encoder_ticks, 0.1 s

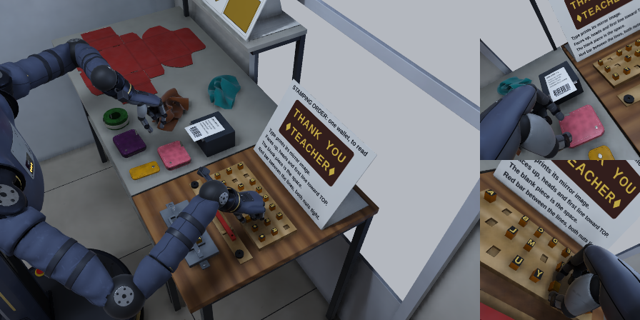R joints 52 45 -49 90 46 -66 27, 648 -265 33, 4 0 -100, 99 13 4, 10, tips 15 30 124, 15 65 126, 6 44 74, -10 40 66, -22 39 59. L joints 74 42 -68 129 50 -92 90, 483 92 142, 3 -24 -97, -99 -13 0, 11, tips 15 -28 124, 15 -65 125, 6 -44 74, -10 -40 66, -22 -39 59. Torso joints 630. Camera 346 -934 1061, 26 63 -73, 92 -38 0
2642,2555,1495,3070,2574,1297,2358,10,15,30,124,15,65,126,6,44,74,-10,40,66,-22,39,59,2887,2529,1270,3512,2614,1000,3069,11,15,-28,124,15,-65,125,6,-44,74,-10,-40,66,-22,-39,59,630

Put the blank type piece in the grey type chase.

2642,2555,1495,3069,2573,1298,2358,7,15,33,125,16,60,126,6,44,75,-10,40,66,-22,39,60,2887,2529,1270,3511,2614,1000,3069,11,15,-28,124,15,-65,125,6,-44,74,-10,-40,66,-21,-39,60,630
